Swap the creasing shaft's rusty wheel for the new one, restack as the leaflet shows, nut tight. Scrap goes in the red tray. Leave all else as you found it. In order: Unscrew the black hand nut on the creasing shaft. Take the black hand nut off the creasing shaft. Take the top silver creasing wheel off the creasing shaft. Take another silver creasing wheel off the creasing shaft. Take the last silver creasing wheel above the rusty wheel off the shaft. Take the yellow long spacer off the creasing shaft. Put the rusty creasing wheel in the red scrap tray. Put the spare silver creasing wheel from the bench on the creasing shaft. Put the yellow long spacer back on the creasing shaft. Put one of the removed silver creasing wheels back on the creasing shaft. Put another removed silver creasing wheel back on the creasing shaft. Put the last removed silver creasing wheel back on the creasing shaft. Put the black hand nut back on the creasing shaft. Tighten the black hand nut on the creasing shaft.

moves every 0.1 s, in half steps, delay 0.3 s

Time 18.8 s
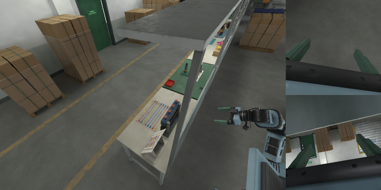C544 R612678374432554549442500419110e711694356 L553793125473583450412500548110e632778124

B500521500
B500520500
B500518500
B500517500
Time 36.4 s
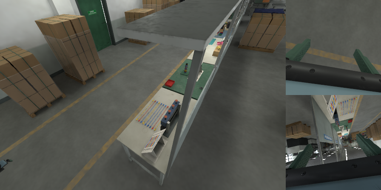C544 R391678263555554564424500565110e363694167 L148792345453583531555500583110e140778266

B505530484
B505529485
B504528486
B504526487
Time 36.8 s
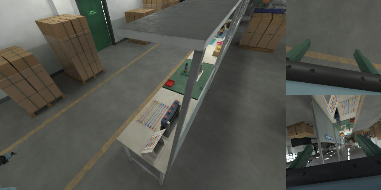C544 R385678267558554561427500569110e352694172 L146792361454583533559500581110e134778283

B504525487
B504523488
B504522489
B503520489
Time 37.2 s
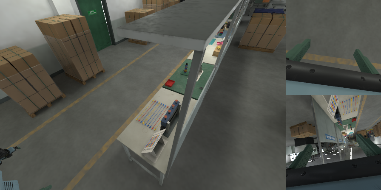C544 R379678272560554559430500572110e343694178 L144792374456583535562500578110e129778297

B503519490
B503517491
B502515492
B502514493
